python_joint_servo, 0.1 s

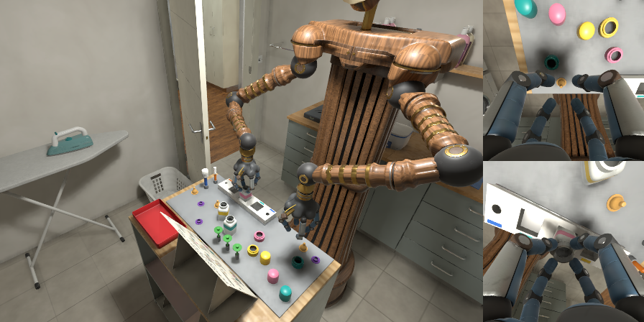R joints 72 58 -117 125 -131 89 -10, 460 -232 120, 0 0 -100, -32 -95 0, 39, tips 0 -29 178, 30 0 178, 0 30 178, -30 0 178. L joints 43 89 -120 119 -107 65 36, 538 160 193, 0 0 -100, 71 -71 0, 50, tips 0 35 179, 35 0 179, 0 -35 179, -35 0 179. Torso joints 561. Base. Camera 1236 554 1058, -56 -60 -57, -74 67 2
right.servo_j([1.250, 1.011, -2.041, 2.181, -2.286, 1.562, -0.169])
right.gripper.move(0.039)
right.move_thumb(0.000, -0.029, 0.178)
right.move_index(0.030, 0.000, 0.178)
right.move_middle(0.000, 0.030, 0.178)
right.move_ring(-0.030, 0.000, 0.178)
left.servo_j([0.744, 1.559, -2.087, 2.085, -1.861, 1.134, 0.624])
left.gripper.move(0.050)
left.move_thumb(0.000, 0.035, 0.179)
left.move_index(0.035, 0.000, 0.179)
left.move_middle(0.000, -0.035, 0.179)
left.move_ring(-0.035, 0.000, 0.179)
torso.move(0.561)
base.move(0.000, 0.000, 0.000)

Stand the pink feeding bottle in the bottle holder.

right.gripper.move(0.053)
right.move_thumb(0.000, -0.039, 0.178)
right.move_index(0.039, 0.000, 0.178)
right.move_middle(0.000, 0.039, 0.178)
right.move_ring(-0.039, 0.000, 0.178)
